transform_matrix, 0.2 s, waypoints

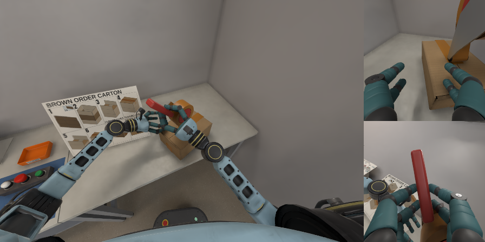R 447 19 1162, 66 68 32, 54 -72 44, 15, tips 19 -18 131, 19 13 130, -19 19 131, -19 -13 130. L 553 63 989, 44 -80 -40, -87 -49 3, 76, tips 19 46 131, 19 -46 131, -19 -46 131, -19 47 131. Base. Head -6 50. Camera 125 -8 1484, 64 -7 -76, -10 -99 0
right matrix: -0.527 0.538 0.658 0.447 0.118 -0.720 0.684 0.019 0.842 0.438 0.316 1.162; gripper: 0.015; thumb: 0.019 -0.018 0.131; index: 0.019 0.013 0.130; middle: -0.019 0.019 0.131; ring: -0.019 -0.013 0.130
left matrix: 0.218 -0.869 0.444 0.553 -0.331 -0.494 -0.804 0.063 0.918 0.028 -0.396 0.989; gripper: 0.076; thumb: 0.019 0.046 0.131; index: 0.019 -0.046 0.131; middle: -0.019 -0.046 0.131; ring: -0.019 0.047 0.131
base: 0.000 0.000 0.000
head: -0.105 0.872

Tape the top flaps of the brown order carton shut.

right matrix: -0.513 0.552 0.657 0.415 0.112 -0.716 0.689 0.063 0.851 0.427 0.305 1.157; gripper: 0.000; thumb: 0.020 0.012 0.115; index: 0.018 -0.029 0.096; middle: -0.020 -0.028 0.093; ring: -0.020 0.026 0.101
left matrix: 0.202 -0.871 0.448 0.553 -0.353 -0.492 -0.796 0.062 0.913 0.003 -0.407 0.982; gripper: 0.077; thumb: 0.019 0.047 0.131; ring: -0.019 0.043 0.132
